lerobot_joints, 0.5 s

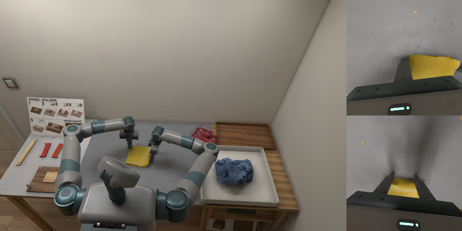R joints 74 30 -82 105 -100 83 -11, 571 -58 18, 0 19 -98, -100 9 2, 70. L joints 86 24 -97 88 -96 85 68, 647 116 14, 0 8 -100, 4 -100 -8, 0. Torso joints 648. Base. Camera -354 -232 1349, 71 2 -70, 5 -100 2
{"right_j1.pos": 74.1, "right_j2.pos": 29.5, "right_j3.pos": -82.1, "right_j4.pos": 104.9, "right_j5.pos": -100.2, "right_j6.pos": 82.8, "right_j7.pos": -11.1, "right_grip.pos": 55, "left_j1.pos": 85.9, "left_j2.pos": 23.8, "left_j3.pos": -97.4, "left_j4.pos": 88.5, "left_j5.pos": -95.8, "left_j6.pos": 85.2, "left_j7.pos": 67.8, "left_grip.pos": 0, "t1.pos": 648.1, "forward.pos": 0.0, "left.pos": 0.0, "turn_left.pos": 0.0}

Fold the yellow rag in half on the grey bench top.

{"right_j1.pos": 74.1, "right_j2.pos": 29.5, "right_j3.pos": -82.1, "right_j4.pos": 104.9, "right_j5.pos": -100.2, "right_j6.pos": 82.8, "right_j7.pos": -11.1, "right_grip.pos": 55, "left_j1.pos": 85.6, "left_j2.pos": 22.5, "left_j3.pos": -97.4, "left_j4.pos": 87.2, "left_j5.pos": -95.9, "left_j6.pos": 85.0, "left_j7.pos": 67.9, "left_grip.pos": 0, "t1.pos": 647.9, "forward.pos": -0.1, "left.pos": 0.1, "turn_left.pos": 0.0}
